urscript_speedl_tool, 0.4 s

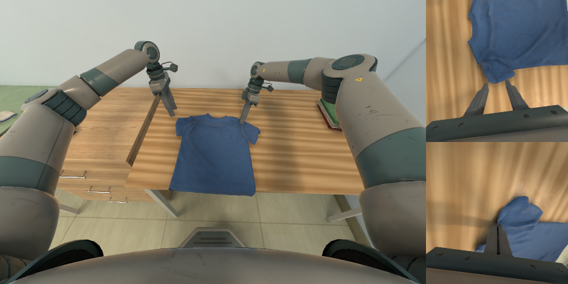R 161 552 582, -21 95 -25, 1 -26 -97, 3. L -202 465 567, 17 98 -9, 0 -9 -100, 49. Base. Head 0 52. Camera 573, 0 79 62, 100 0 0

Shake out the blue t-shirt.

speedl(in_tool([-0.001, 0.000, -0.013, 0.00, 0.00, 0.00]), a=5) # right
rq_move(200) # right
speedl(in_tool([0.000, 0.000, 0.000, 0.00, 0.00, 0.00]), a=5) # left
rq_move(158) # left
set_base([0.000, 0.000, 0.000])
set_head([0.00, 0.00])
